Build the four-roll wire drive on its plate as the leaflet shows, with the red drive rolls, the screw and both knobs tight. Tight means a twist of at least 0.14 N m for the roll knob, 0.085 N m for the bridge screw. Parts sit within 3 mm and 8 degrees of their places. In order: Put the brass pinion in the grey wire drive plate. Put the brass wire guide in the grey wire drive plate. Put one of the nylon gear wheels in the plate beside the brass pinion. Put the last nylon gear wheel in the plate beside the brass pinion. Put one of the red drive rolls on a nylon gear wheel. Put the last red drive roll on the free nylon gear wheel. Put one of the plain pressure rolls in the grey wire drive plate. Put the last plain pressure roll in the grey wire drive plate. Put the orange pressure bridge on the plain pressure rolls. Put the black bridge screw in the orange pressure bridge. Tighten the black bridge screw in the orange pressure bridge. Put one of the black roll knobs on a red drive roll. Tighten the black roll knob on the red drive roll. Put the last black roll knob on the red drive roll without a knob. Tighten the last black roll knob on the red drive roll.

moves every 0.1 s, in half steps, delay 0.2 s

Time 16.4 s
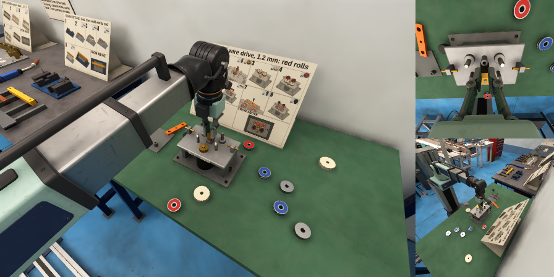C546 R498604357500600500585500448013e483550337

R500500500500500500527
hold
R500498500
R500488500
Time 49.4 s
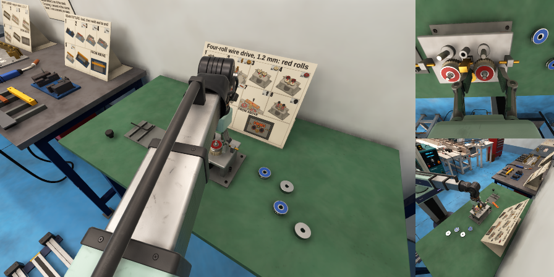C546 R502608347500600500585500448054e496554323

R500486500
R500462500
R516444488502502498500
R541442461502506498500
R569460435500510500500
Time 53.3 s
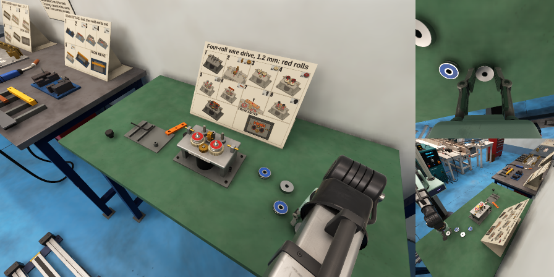C546 R559631293500600500565500424039e542572275

R471438539500506500500
R453422557500508500500
R441418573502510500500
R435420579502512500500
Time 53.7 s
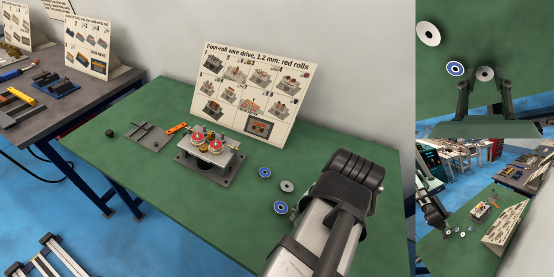C546 R557626296500600500564500423039e540568277

R435422581500514500500
R435422581500514502500
R436424583500514502500
R432430585500512502500
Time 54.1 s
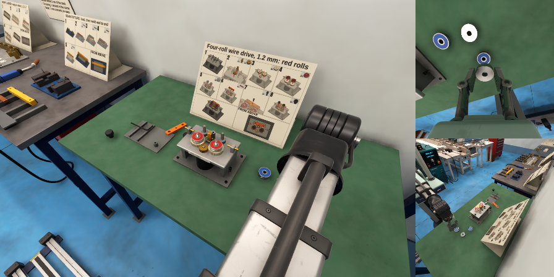C546 R546611309501600500558500419039e532557289

R428444589500512500500
R424460595500512500500
R420478597502514500500
R418490602502514502500
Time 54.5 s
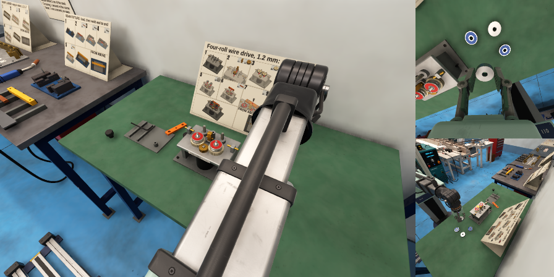C546 R535599324501600500552500414039e523546303

R420496599502514502500
R422500599500512500500
R430504589500510500500
R439510573500508500500
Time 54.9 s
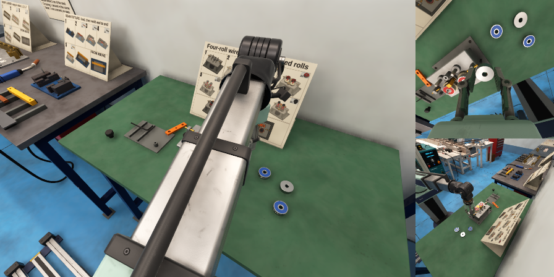C546 R521596342501600500544500410039e512543319

R459512549500506502500
R478510524
hold
hold
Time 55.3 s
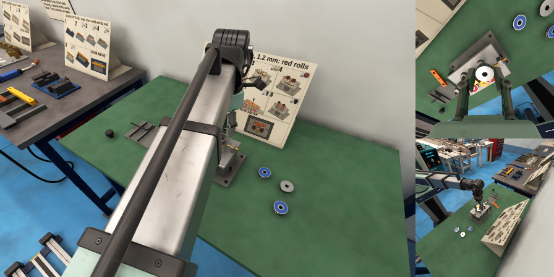C546 R510598355501600500539499408039e503544332

hold
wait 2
R500504500
R500510502
R500522502
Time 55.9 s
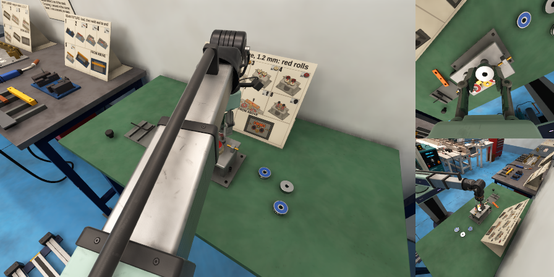C546 R509598357500600500539500408039e502545333

R500530500
R500536500
R500536500
R500524500
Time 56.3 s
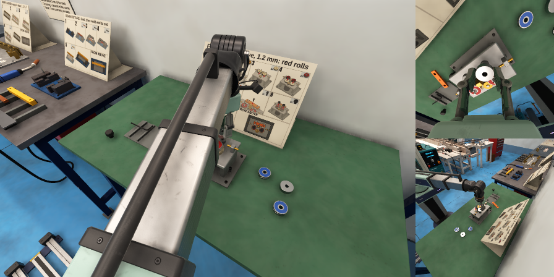C546 R509601357500600500539500408039e502548333

hold
hold
hold
R500500500500500500515
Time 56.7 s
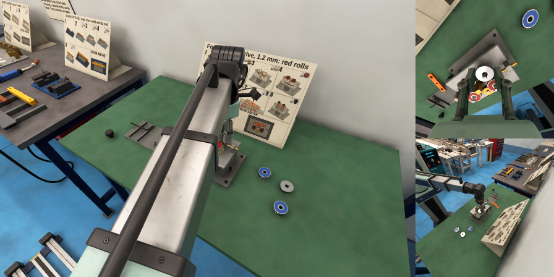C546 R509606357500600500539500408039e502552333

hold
hold
hold
hold
hold
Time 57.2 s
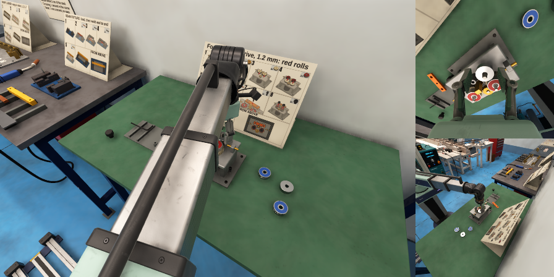C546 R509606357500600500539500408054e502552333

R500490500
R500472500
R516458490502496500500
R542452473502488500500
R571466455500478500500
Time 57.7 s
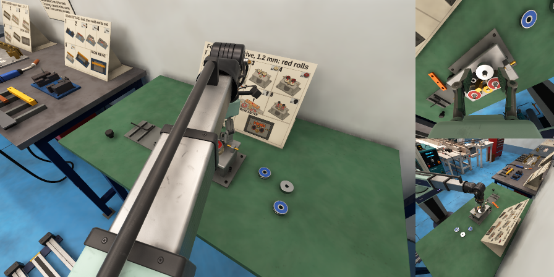C546 R509604357500600500539500408054e502550333

R589490444500470500500
R595516442500466500500
R593538442500466500500
R591552444500466498500
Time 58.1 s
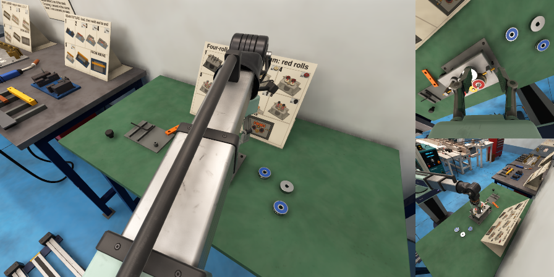C546 R521599349500600501551501414054e511545327

R587560444500466498500
R587564444498466498500
R585564446500468500500
R585566446500468500500
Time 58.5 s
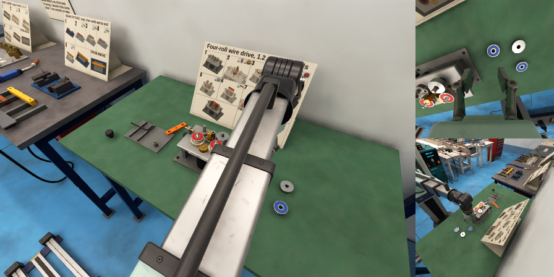C546 R537608339500600501568501426054e524552317

R581564448500468500500
R571560455500472498500
R555554465500478498500
R536540477500486498500
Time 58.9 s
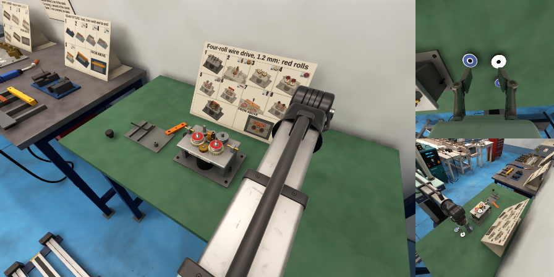C546 R551619330499600501581501441054e537562309

R518522488
R506508496
hold
hold
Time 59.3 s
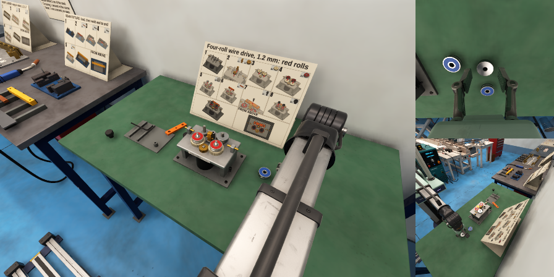C546 R557626326500600501585500448054e543568305

R500510502
R500520502
R500528502
R500528500
R500520500
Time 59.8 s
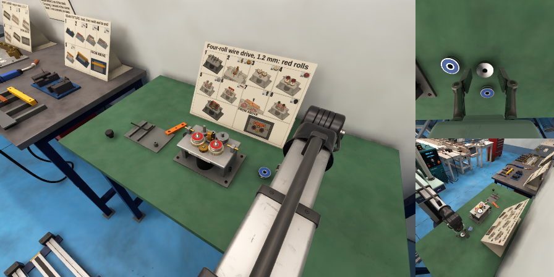C546 R557628326500600501585500448054e543570305

hold
hold
hold
R500500500500500500460
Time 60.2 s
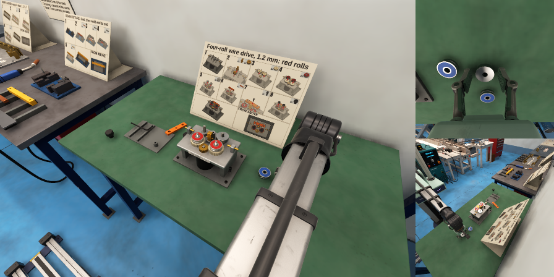C546 R558631326500600501585500448054e543573305

R500500500500500500460
R500500500500500500460
hold
R500500500500500500460
R500500500
R498496502
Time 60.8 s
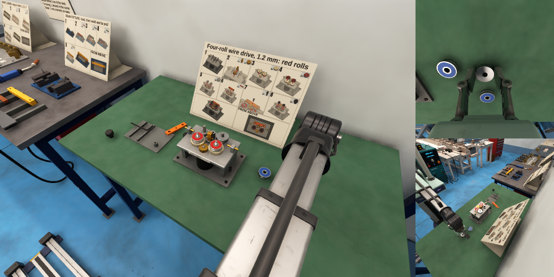C546 R558631326500600501585500448039e543573305

R488474508498496500500
R474446516498490500500
R452422527498484500500
R437412537500480500500
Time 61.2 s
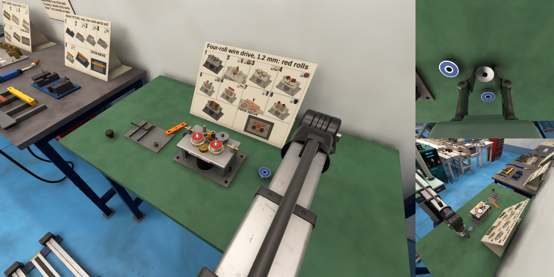C546 R557629327500600500586500449039e543572305

R425410545500476502500
R421410549500474502500
R421412549500474502500
R419414550500474500500
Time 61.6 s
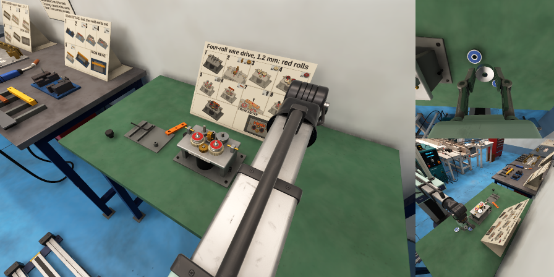C546 R546614333500600500592500460039e534560311

R417418552500474500500
R411426556500474500500
R405446560500472500500
R397466562500472502500
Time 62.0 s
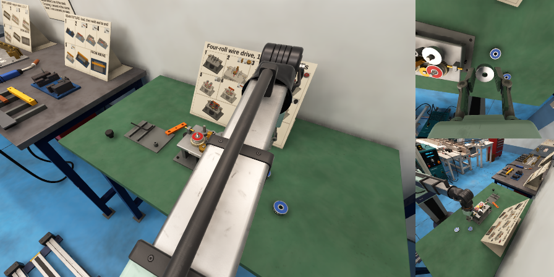C546 R531599342500600500597500475039e523547319

R393490566500472502500
R391504566500474502500
R393514566500474500500
R399518562500476500500
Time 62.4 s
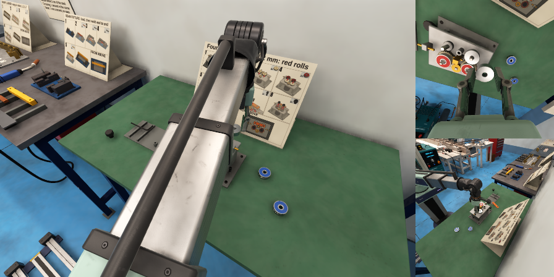C546 R514593353500600500600500492039e508541329

R415520554502480500500
R435524541502484502500
R462518523
R482508510
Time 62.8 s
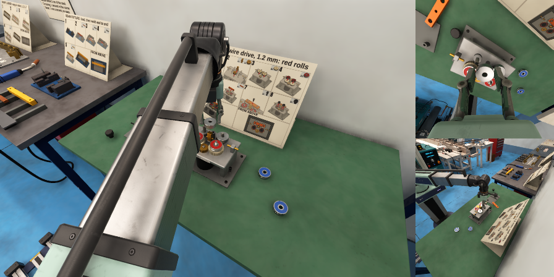C546 R497596364501600500600499505039e493543339

R496500502500500500500
hold
hold
R500506500
R500512500
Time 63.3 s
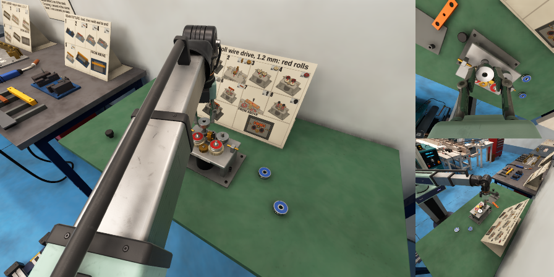C546 R494598366500600500600500508039e489545342

R500522500
R500530500
R500536500
R500538500
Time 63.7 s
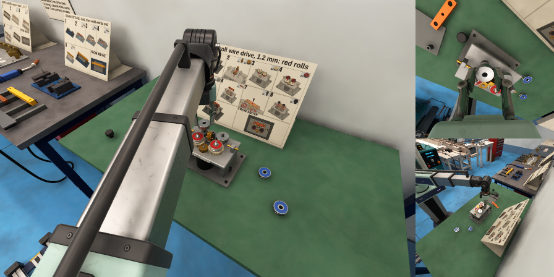C546 R494601366500600500600500508039e489546342

R500526500
hold
hold
hold
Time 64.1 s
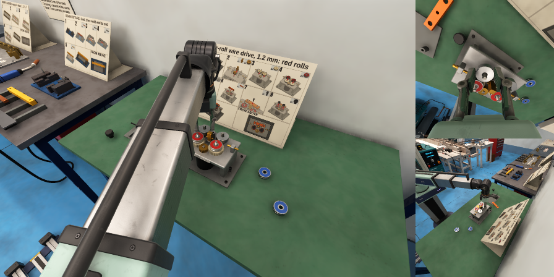C546 R494606366500600500600500508039e489552342

R500502500500500500514
R500502500500500500510
hold
hold
R500490500
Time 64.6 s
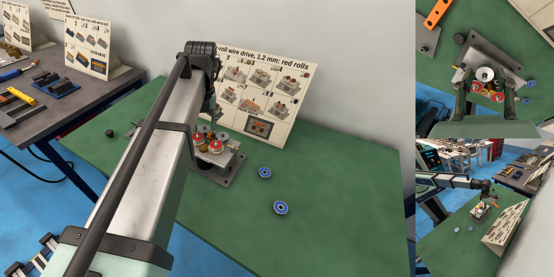C546 R494607366500600500600500508050e489552342

R500470500
R492454510500506500500
R475448530498520502500
R459464551498534502500
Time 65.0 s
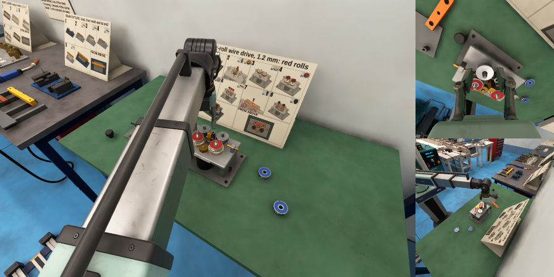C546 R494604366500600500600500508049e489551342

R449492561496542502500
R449520561496546502500
R451538557496548502500
R453550555496548502500
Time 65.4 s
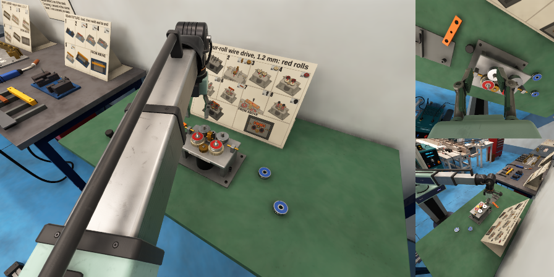C546 R487599375499600499599501488049e485545349

R455556553496548502500
R457558553496546502500
R457560553496546502500
R457560553496546502500
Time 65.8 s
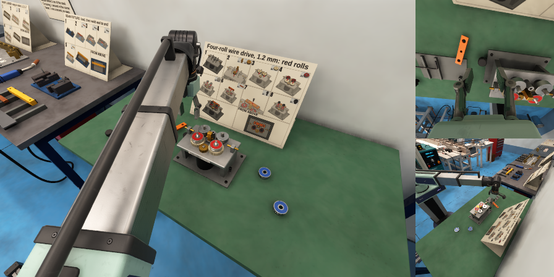C546 R479607384497600496592501460049e479551360

R457566553496548500500
R461568547496542500500
R469568535498532500500
R482556520498520502500
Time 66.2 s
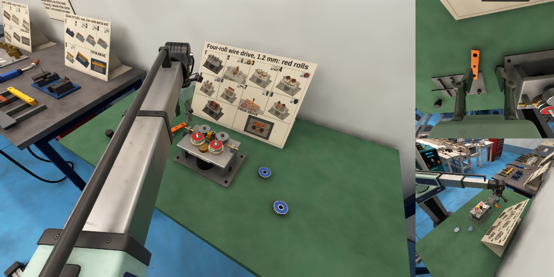C546 R471618394495600495577500436049e473561370

R492532510
hold
hold
R500500500
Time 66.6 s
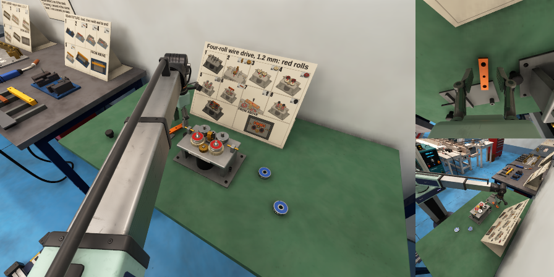C546 R468627397494600494568500427049e470570376

hold
R498506500500500498486
R498514500
R496522500498500498500
R496526500
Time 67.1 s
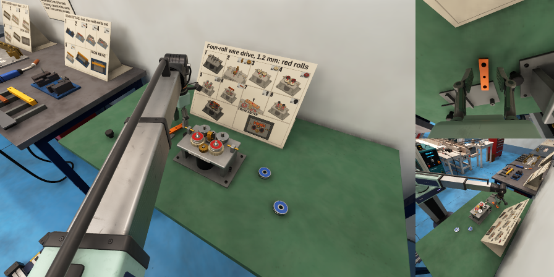C546 R468628397494600494569500427048e470570376

R496522500
R498514498
hold
hold
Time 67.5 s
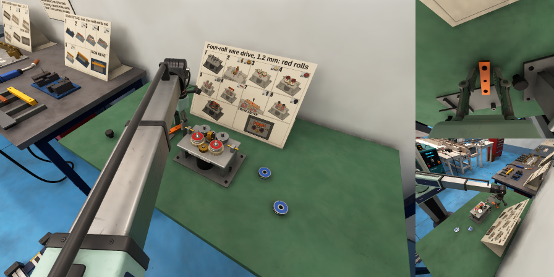C546 R467632397495600493569498427035e469574376

hold
R500500500500500500465
hold
hold
hold
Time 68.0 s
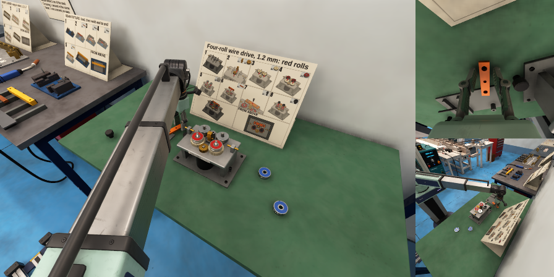C546 R467632397495600493569499427034e469574376

R500494500
R500468500
R500436500500498498500
R506402494502486500500
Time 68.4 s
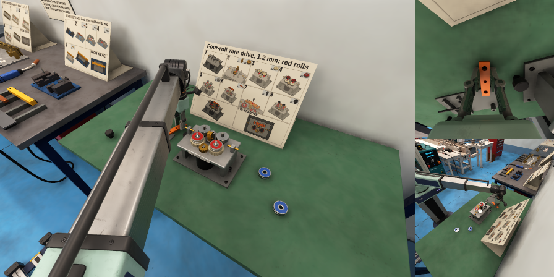C546 R467632397495600493569499427020e469574376

R514386484502470500500
R529386467504444502500
R539396455506422502500
R547412445506406504500
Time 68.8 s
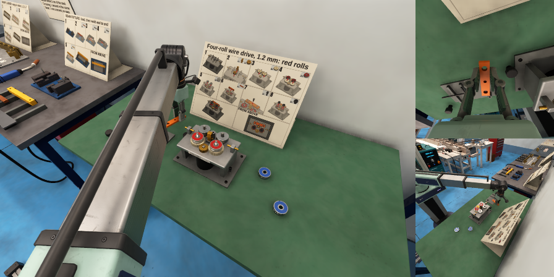C546 R468618396496600494574499432020e470562375

R551428443506400502500
R553444439506398502500
R553456439506396500500
R557472435506396500500
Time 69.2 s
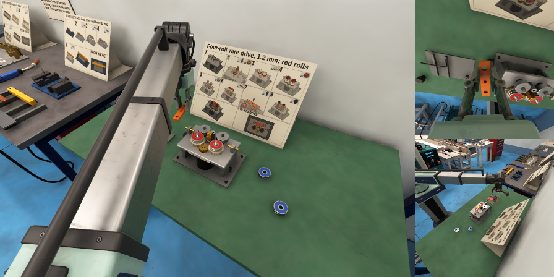C546 R476601388497600496597502477020e476547365

R559486433504396500500
R561502431504396500500
R563514431504400498500
R553524439504412498500
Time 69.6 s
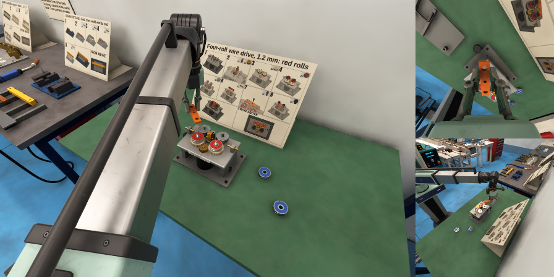C546 R485595376498600498592502539020e483542353

R543528451502432498500
R523520470500458498500
R512510486500480500500
hold
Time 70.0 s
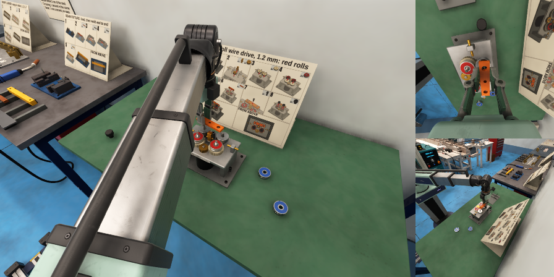C546 R495599365500600500559500581020e490545341

hold
hold
R500508502
R500514502
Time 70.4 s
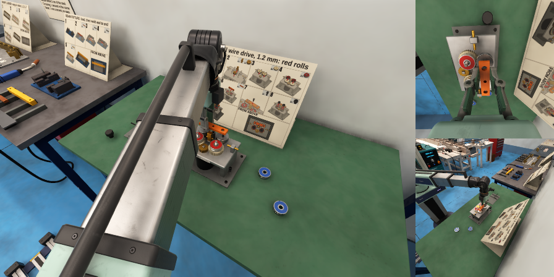C546 R496600364500600500552500586020e492546339

R500526502
R500530500
R498524500
R500512500
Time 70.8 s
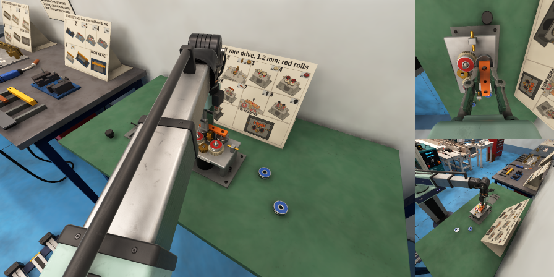C546 R496603364500600500552500585020e492548340

hold
hold
R500504500500500500514
R500504500500500500510
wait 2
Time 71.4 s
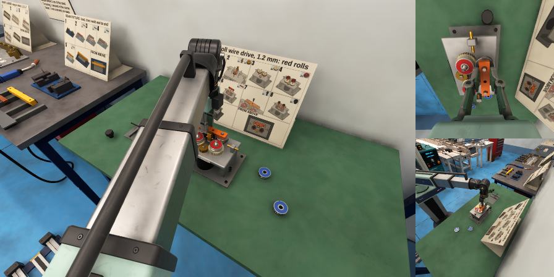C546 R496605364500600500552500586020e491550340

hold
hold
R500490500
R500476500
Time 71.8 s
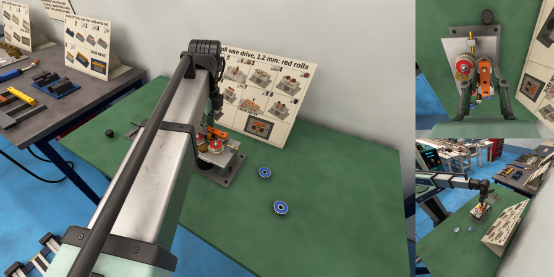C546 R496605364500600500552500586030e491551340

R506450494502500500500
R516426482502500502500
R537428461504500506500
R559454437506500510500
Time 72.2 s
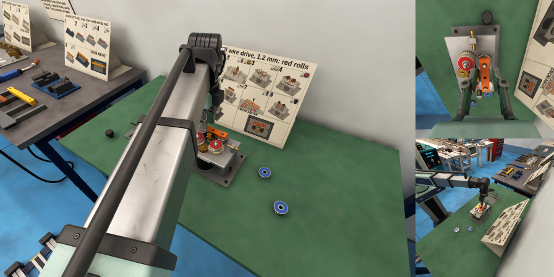C546 R497600363500600500552500586030e492548339

R577488419508500514500
R584506410508500514500
R582516412508500514500
R579526419506500514500
